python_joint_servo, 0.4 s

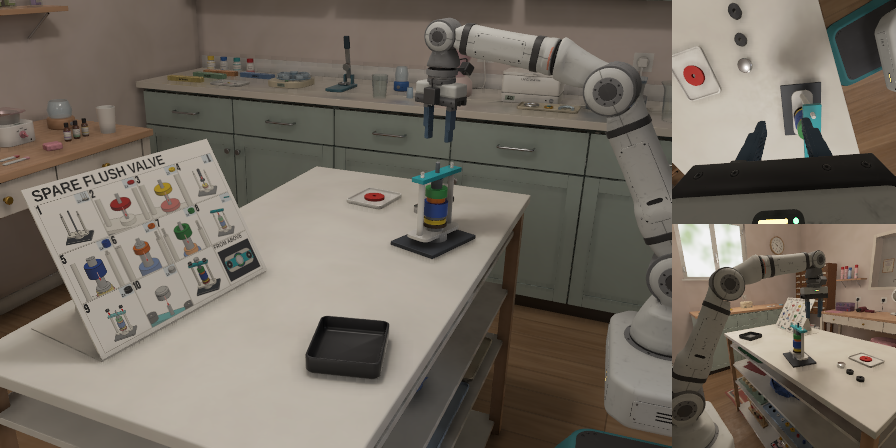R joints 9 21 61 0 97 -76, 595 -90 236, 0 0 -100, -92 39 0, 46. Torso joints 245. Base. Camera 261 1426 597, 34 -87 -35, -93 -36 0
arm.servo_j([0.165, 0.372, 1.070, -0.005, 1.699, -1.332])
arm.gripper.move(0.046)
torso.move(0.245)
base.move(0.000, 0.000, 0.000)

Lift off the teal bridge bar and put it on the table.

arm.servo_j([0.053, 0.308, 1.202, -0.001, 1.633, -1.219])
